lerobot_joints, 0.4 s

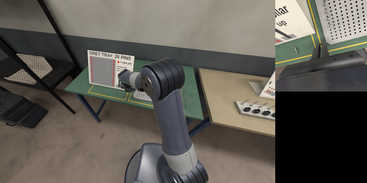R joints -44 43 78 -17 47 54, 488 351 76, 32 0 -95, 1 -100 0, 7. Torso joints 493. Base. Camera 16 174 665, 62 16 -76, 25 -97 0
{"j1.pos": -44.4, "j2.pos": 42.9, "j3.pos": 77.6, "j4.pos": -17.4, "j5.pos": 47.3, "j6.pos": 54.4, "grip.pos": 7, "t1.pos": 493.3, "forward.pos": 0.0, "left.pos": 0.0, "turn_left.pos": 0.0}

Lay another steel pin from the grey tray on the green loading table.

{"j1.pos": -46.8, "j2.pos": 56.2, "j3.pos": 53.6, "j4.pos": -0.6, "j5.pos": 69.6, "j6.pos": 46.6, "grip.pos": 5, "t1.pos": 493.2, "forward.pos": 0.0, "left.pos": -0.2, "turn_left.pos": 0.0}
